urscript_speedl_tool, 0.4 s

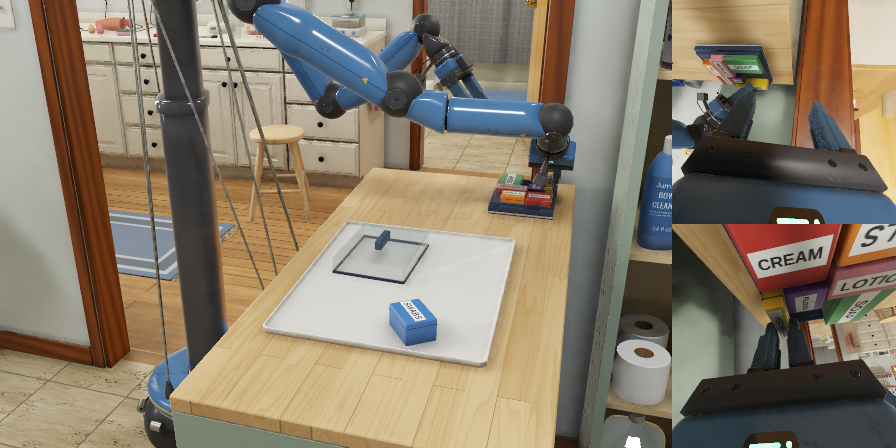R 482 550 1553, 21 75 63, -95 0 32, 16. L 339 424 1756, 54 77 -35, 55 0 84, 70. Base. Camera 611, -1 39 92, 100 2 0

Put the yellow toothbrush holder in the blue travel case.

speedl(in_tool([0.021, -0.004, 0.024, 0.00, 0.00, 0.00]), a=5) # right
rq_move(255) # right
speedl(in_tool([0.000, 0.000, 0.000, 0.00, 0.00, 0.00]), a=5) # left
rq_move(65) # left
set_base([0.000, 0.000, 0.000])
